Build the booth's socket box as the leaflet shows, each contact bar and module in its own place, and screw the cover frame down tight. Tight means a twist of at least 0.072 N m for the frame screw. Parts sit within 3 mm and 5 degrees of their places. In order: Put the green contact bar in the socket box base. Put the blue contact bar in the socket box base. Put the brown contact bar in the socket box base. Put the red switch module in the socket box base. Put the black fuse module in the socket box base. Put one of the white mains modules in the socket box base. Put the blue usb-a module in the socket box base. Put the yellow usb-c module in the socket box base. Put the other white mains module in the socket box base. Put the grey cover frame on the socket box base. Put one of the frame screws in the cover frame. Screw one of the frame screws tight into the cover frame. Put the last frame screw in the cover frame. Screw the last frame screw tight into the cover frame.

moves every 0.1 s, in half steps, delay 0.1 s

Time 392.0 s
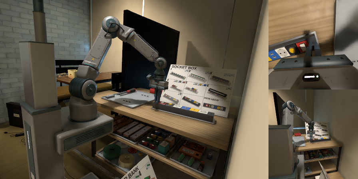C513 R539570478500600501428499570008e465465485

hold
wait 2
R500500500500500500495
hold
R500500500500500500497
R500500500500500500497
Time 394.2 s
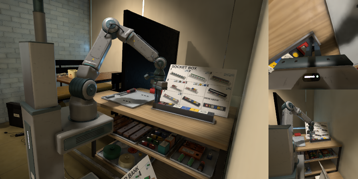C513 R539570478500600501453499588008e464466488

R500500500498532501500
R500500500500532500500
R500500500500534500500
R500500500500534500500
R500500500500534500500
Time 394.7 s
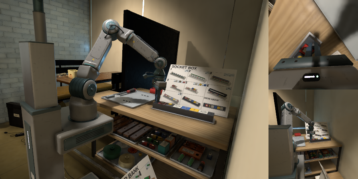C513 R539570478500600501481499598008e464468491

R500500500500532500500
R500500500500532500500
R500500500500532500500
R500500500500534500500
R500500500498534501500
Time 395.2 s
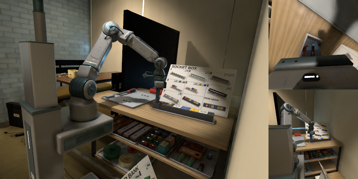C513 R539570478500600501509499600008e464469495

R500500500500528500500
hold
R500500500500504500500
hold
hold
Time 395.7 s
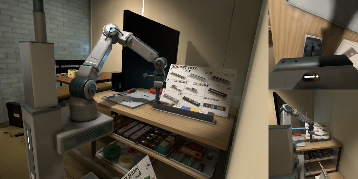C513 R539570478500600501525499597008e464472499

R500500500500500500507
hold
hold
hold
R500500500500478500500
R500500500500430500500
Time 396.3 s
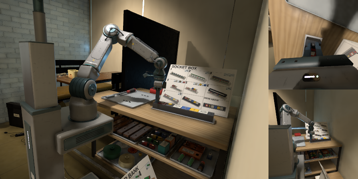C513 R539570478500600501525499597015e464472499

R499500498500390500500
R500498497502374499500
R500500500502372499500
R500500500502370499500
R500500500500370500500
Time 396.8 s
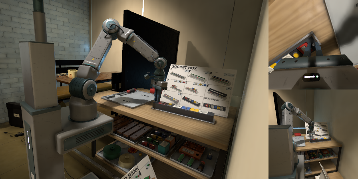C513 R539570478499600501443499582015e465466488

R500498500500370500500
R502498499502370499500
R500500500502370499500
R500500500502372499500
R500500500500372500500
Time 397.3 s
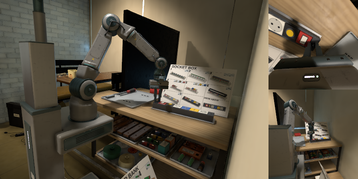C513 R539570478499600500401500484015e466463478

R500500500500372500500
R500500500500370500500
R498500501502392499500
R499498498500440500500
R500500500
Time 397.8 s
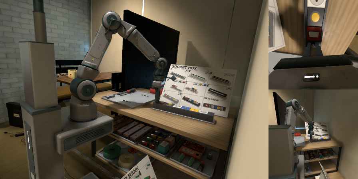C513 R539570478500600500467500405015e467461471

R501500502500498500500
hold
hold
hold
hold
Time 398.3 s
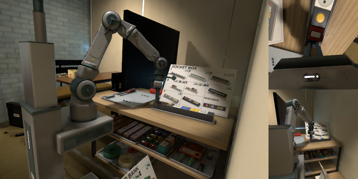C513 R539570478500600500476500403015e467461470

R500500500500500500495
hold
R500500500500500500497
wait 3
R500500500500500500497
hold
hold
R500500500500516500500
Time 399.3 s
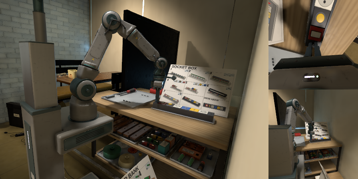C513 R539570478500600500476500403008e467461470

R500500500500546500500
R500500500500574500500
R500500500498584501500
R500500500498586501500
R500500500500586500500
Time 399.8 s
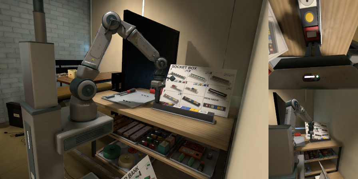C513 R539570478500600500438500422008e467461472

R500500500500586500500
R500500500500586500500
R500500500500586500500
R500500500500586500500
R500500500500586500500
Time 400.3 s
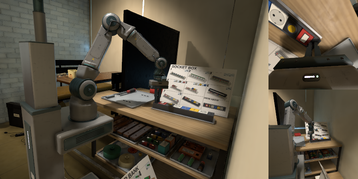C513 R539570478499600500401500485008e466462477

R500500500500586500500
R500500500500586500500
R500500500498586501500
R500500500498586501500
R500500500500586500500
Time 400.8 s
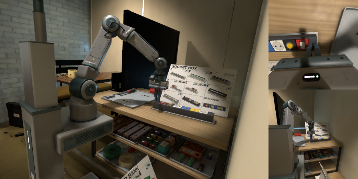C513 R539570478499600501417499556008e465464483

R500500500500586500500
R500500500500586500500
R500500500498586501500
R500500500500584500500
R500500500500580500500
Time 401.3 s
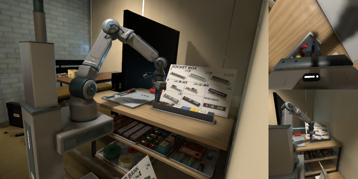C513 R539570478499600501478499598008e464468491

R499500498500570500500
R502500499498542501500
hold
hold
R500500500500500500507
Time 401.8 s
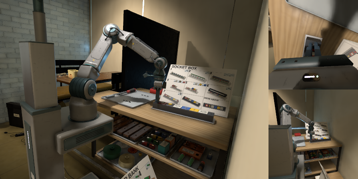C513 R539570478499600501525499597008e464472499

hold
hold
hold
R500500500500488500500
R500500500500446500500
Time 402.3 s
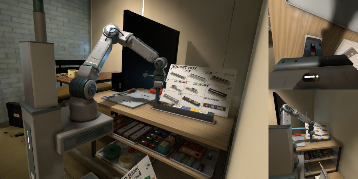C513 R539570478499600501525499597015e464472499

R499500498500400500500
R500500497502376499500
R500500500502370499500
R500500500502370499500
R500500500500370500500
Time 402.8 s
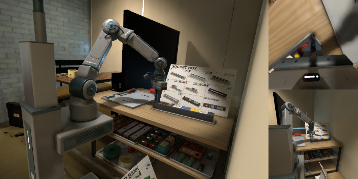C513 R539570478499600501459499591015e465467489

R500498500500370500500
R501500502502370499500
R500500500502372499500
R500500500502372499500
R500498500500370500500
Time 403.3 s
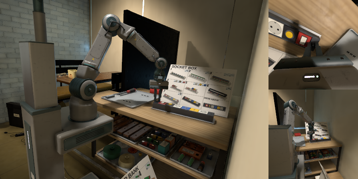C513 R539570478499600500400499491015e466463478

R500498500500370500500
R500500500500370500500
R500500500502382499500
R500500500500426500500
R500500500500472500500
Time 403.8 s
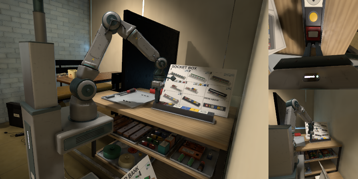C513 R539570478500600500463500407015e467461471

hold
R500500500500500500500
hold
hold
R500500500500500500495
hold
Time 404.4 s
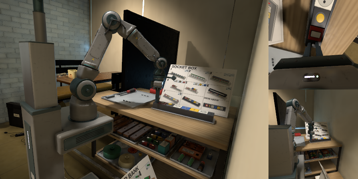C513 R539570478500600500475500403015e467461470

R500500500500500500497
hold
hold
hold
R500500500500500500497
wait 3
R500500500500508500500
R500500500500536500500
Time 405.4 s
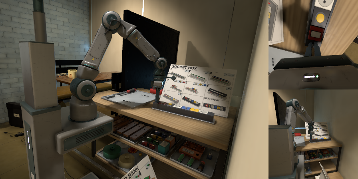C513 R539570478500600500475500403008e467461470

R500500500500566500500
R500500500500584500500
R500500500500588500500
R500500500500586500500
R500500500500586500500
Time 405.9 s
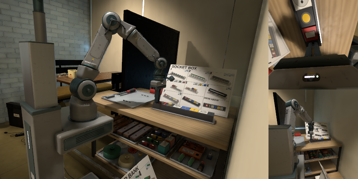C513 R539570478500600500430500429008e467461473

R500500500500586500500
R500500500498586501500
R500500500498586501500
R500500500500586500500
R500500500500586500500
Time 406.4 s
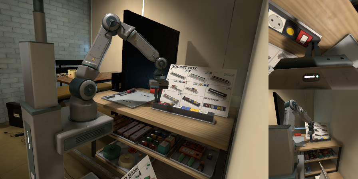C513 R539570478499600500400499496008e466463478

R500500500500586500500
R500500500500586500500
R500500500500586500500
R500500500500586500500
R500500500500586500500
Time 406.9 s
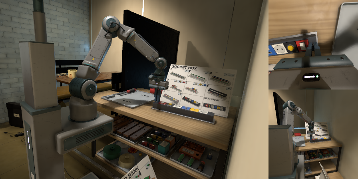C513 R539570478499600501424499565008e465465484

R500500500498586501500
R500500500498584501500
R500500500498584501500
R500500500500582500500
R500500500500576500500
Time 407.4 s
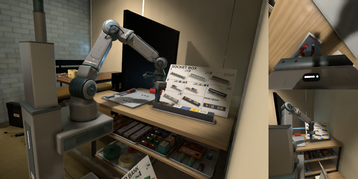C513 R539570478499600501488499599008e464468492

R500500500500550500500
R500500500500522500500
hold
hold
R500500500500500500507
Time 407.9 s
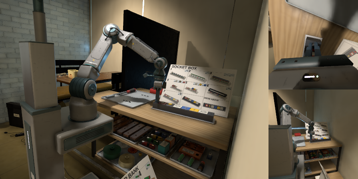C513 R539570478499600501525499597008e464472498

hold
hold
hold
R500500500500482500500
R500500500500436500500
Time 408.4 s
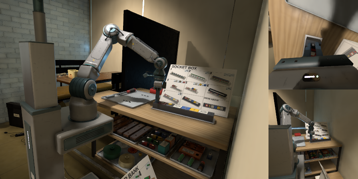C513 R539570478499600501525499597015e464472499

R499500498500394500500
R500500497502374499500
R500500500502370499500
R501500502502370499500
R501500502500370500500
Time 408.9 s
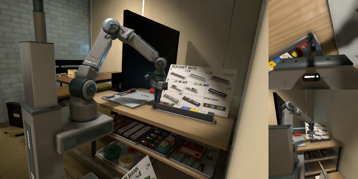C513 R539570478499600501436499577015e465466488

R500500500500370500500
R499500498502370499500
R500500500502370499500
R500500500502372499500
R503500500500372500500
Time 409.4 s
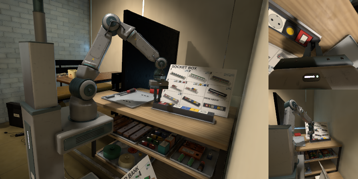C513 R539570478499600500403499475015e466463478

R502498499500372500500
R500498500500370500500
R497500500500388500500
R499500498500434500500
R500500500
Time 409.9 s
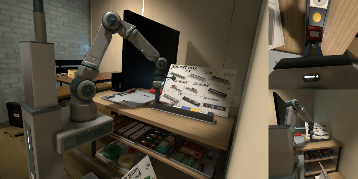C513 R539570478500600499472499404015e467461471

hold
hold
hold
R500500500500500500495
hold
R500500500500500500497
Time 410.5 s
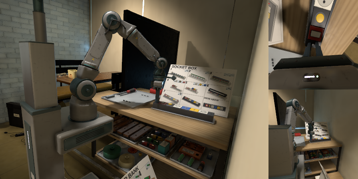C513 R539570478500600499475499403011e467461470

R500500500500500500497
hold
hold
R500500500500500500497
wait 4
R500500500500512500500
R500500500500540500500
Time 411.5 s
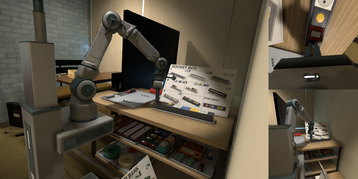C513 R539570478500600499475499403008e467461470

R500500500500566500500
R500500500500580500500
R500500500500582500500
R500500500500580500500
R500500500500580500500
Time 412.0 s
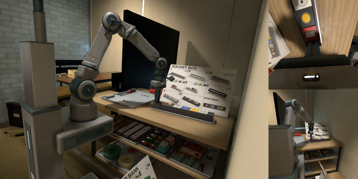C513 R539570478499600500430499429008e467462473

R500500500500580500500
R500500500500580500500
R500500500500580500500
R500500500500580500500
R500500500498580501500
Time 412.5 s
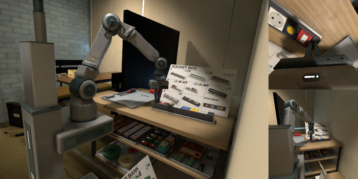C513 R539570478499600500400499490008e466463478

R500500500498580501500
R500500500500580500500
R500500500500580500500
R500500500500568500500
R500500500500540500500
